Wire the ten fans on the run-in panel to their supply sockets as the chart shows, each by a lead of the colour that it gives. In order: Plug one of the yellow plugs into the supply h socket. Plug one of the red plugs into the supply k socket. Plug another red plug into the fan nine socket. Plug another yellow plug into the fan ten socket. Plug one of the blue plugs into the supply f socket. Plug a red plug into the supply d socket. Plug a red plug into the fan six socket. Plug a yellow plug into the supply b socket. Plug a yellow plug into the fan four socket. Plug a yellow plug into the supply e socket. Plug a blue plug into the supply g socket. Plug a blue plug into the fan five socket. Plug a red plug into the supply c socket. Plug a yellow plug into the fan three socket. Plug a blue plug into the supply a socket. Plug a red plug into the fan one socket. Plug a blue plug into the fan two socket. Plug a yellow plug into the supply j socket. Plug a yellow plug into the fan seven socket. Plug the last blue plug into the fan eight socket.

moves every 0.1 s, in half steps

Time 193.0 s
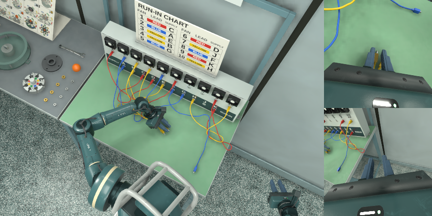C565 R638850331499553585600501501024e615838215 L524896406565571471459499409018e424853385

L506516498
L494508504
L486504508
L482502508
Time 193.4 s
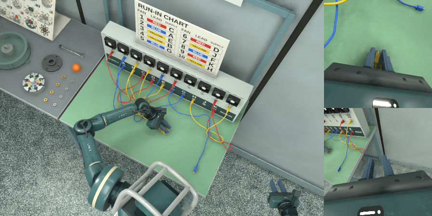C565 R638850331499553585600501501024e615838215 L524898407565571471459499409018e424854384

L482502506
L486502504
L492502504
hold
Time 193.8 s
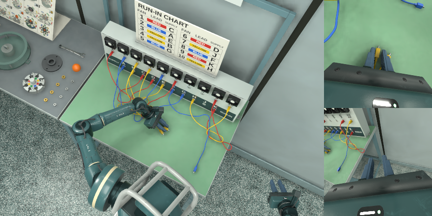C565 R638850331499553585600501501024e615838215 L521899407565570471459500409018e422853384

hold
L498502502502500500482
hold
hold
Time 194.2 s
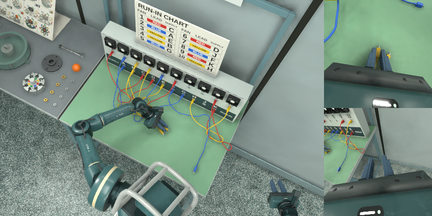C565 R638850331499553585600501501024e615838215 L521899408565570471459500409012e422853384

hold
hold
hold
L512494496
L526484492
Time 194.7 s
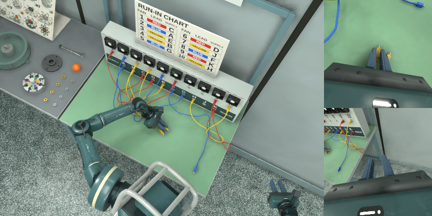C565 R638850331499553585600501501024e615838215 L521899408565571471459500409011e422853384

L550470486500498500500
L566460484500490502500
L566462490502474506500
L558466498502458508500
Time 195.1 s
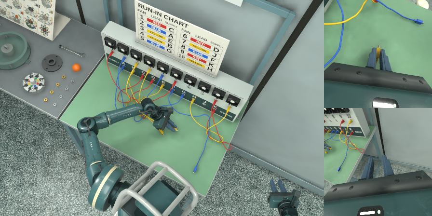C565 R638850331499553585600501501024e615838215 L533891405565572477468500405011e429851387

L548470504502452510500e520466516
L542474508502450512500
L540476512500450512500
L540478514500450510500
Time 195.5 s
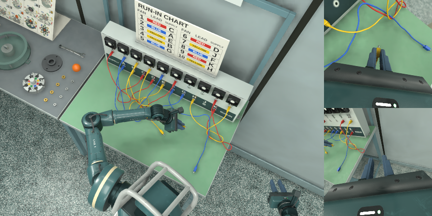C565 R638850331499553585600501501024e615838215 L543886406563578502503500400011e435845391

L540478518500448508500
L536478522498450504500
L530482522498458500500
L522486516500468498500
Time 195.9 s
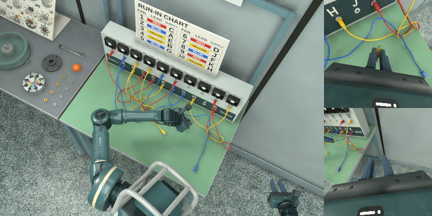C565 R638850331499553585600501501024e615838215 L550881410556580520534500406011e446842393

L512492508502482498500
hold
hold
L506498508500490500500
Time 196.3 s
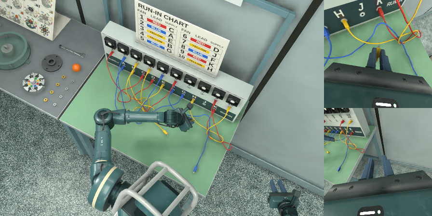C565 R638850331499553585600501501024e615838215 L552880412554579527544500410011e448842394

L514494516500478498500
L524492524502466494500
L530492532506456492500
L532496538508452492500
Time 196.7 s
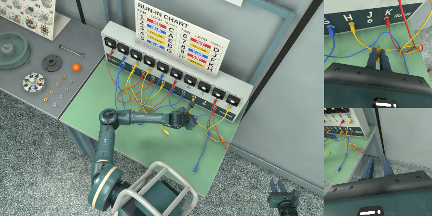C565 R638850331499553585600501501024e615838215 L557879417549577541564499423011e455842394

L532502540510450490500
L528512544510452492500
L528522546510456494500e566510488
L528530546506470498500e556506488
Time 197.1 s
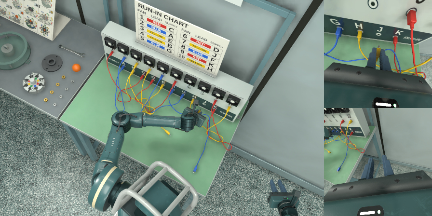C565 R638850331499553585600501501024e615838215 L563881426535571561587500450011e469844392

L526534542
L518530534
L510522520500500498500
L504512510
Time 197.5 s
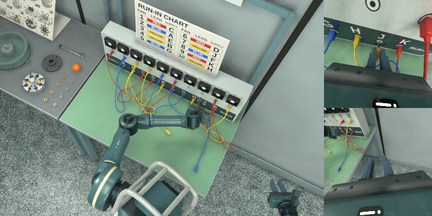C565 R638850331499553585600501501024e615838215 L567887433532571563589500455011e475846390

L502504502
hold
hold
hold
L504498506
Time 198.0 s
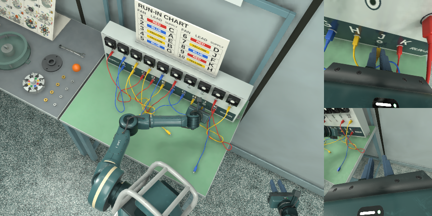C565 R638850331499553585600501501024e615838215 L567888434532570563589499455011e475847390

L506498512
L508498514500500502500
L508500516
L510500516
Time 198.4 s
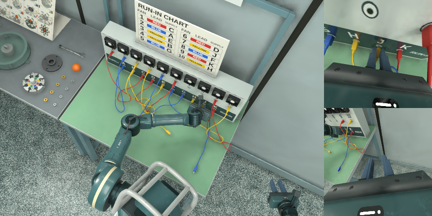C565 R638850331499553585600501501024e615838215 L569887437531571563589500455011e478846390

L510500518
L510498518502500498500
L508498518
L506498514
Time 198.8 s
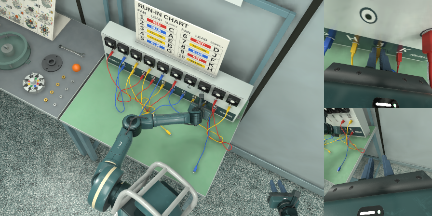C565 R638850331499553585600501501024e615838215 L570887438531571563589500455011e479846389

L506498512
L502498508
L500500502
hold
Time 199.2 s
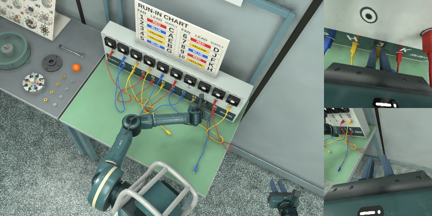C565 R638850331499553585600501501024e615838215 L570887438532571563589500455011e479846389

hold
L500500502500500500515
L500500502500500500513
hold
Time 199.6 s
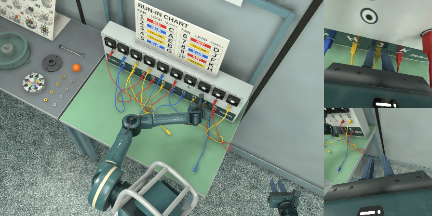C565 R638850331499553585600501501024e615838215 L570887438532571563589500455024e479846389

hold
L500498498
L496492492
L490482484500502500500
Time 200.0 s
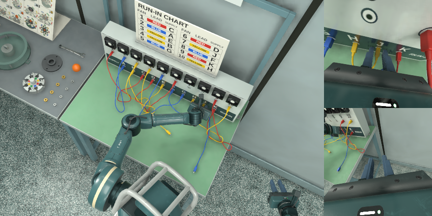C565 R638850331499553585600501501024e615838215 L569887437532571563589500455024e478846390

L476470474500510500500
L466462468498522502500
L460468470494536504500
L460476474490546506500
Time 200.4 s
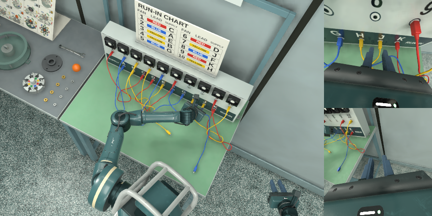C565 R638850331499553585600501501024e615838215 L562879431542573554579500438024e466843393

L458484476490550510500
L458486476490552512500
L456488478490552512500
L454490480492552510500
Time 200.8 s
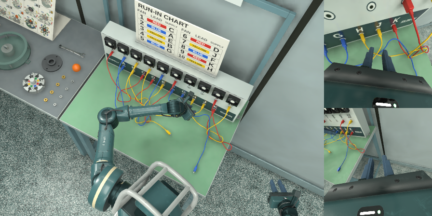C565 R638850331499553585600501501024e615838215 L552876426552580531550501414024e452840394

L450492482494554508500
L448494484496554508500
L448494486498552506500
L450496486500552502500
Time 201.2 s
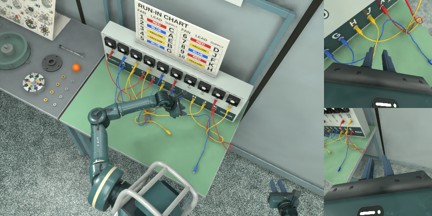C565 R638850331499553585600501501024e615838215 L543875423555583510518500402024e442839393

L448496486500554496500
L446498486500554494500
L448498488498552490500
L450498488496552488500
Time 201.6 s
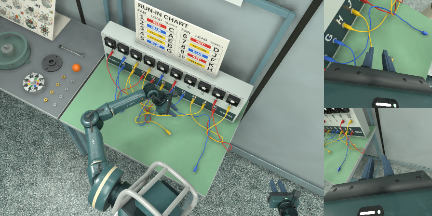C565 R638850331499553585600501501024e615838215 L530874420559579484475500403024e434842391

L450500486496552488500
L450502484496552488500
L448504484494552488500
L450510484492550490500
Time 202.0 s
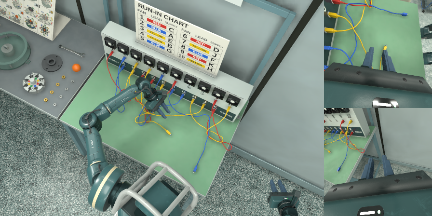C565 R638850331499553585600501501024e615838215 L520875417556573462444500417024e432845390

L456520482494538494500
L466530482498526498500
L480522488500514500500
hold
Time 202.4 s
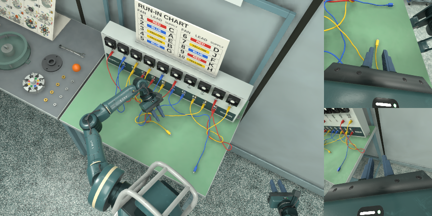C565 R638850331499553585600501501024e615838215 L513879413549571449428500431024e432847390

hold
hold
L514526484500496500500e496504498
L530552468500494500500
L536564460500494500500
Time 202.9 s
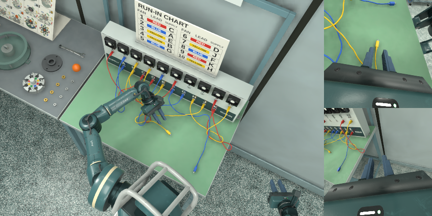C565 R638850331499553585600501501024e615838215 L515883411550571450429500430024e431848389

L536562464500494500500
L530556472
L522544480500498500500
L514530488
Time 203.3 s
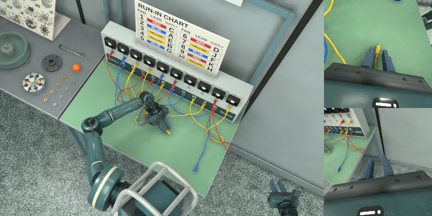C565 R638850331499553585600501501024e615838215 L523897404551571451431500428024e433854388

L508518492
hold
hold
L502502500500500500476
